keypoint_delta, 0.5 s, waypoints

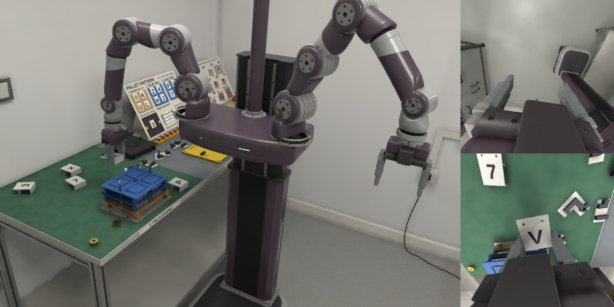R -421 692 1382, -1 100 0, 40 0 91, 52. L 457 493 883, 0 100 0, -88 0 48, 94. Base. Camera 817, 2 43 90, 100 -4 0

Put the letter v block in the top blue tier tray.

R562457443503501511504500488 L501500499499501501499501501 B500500500
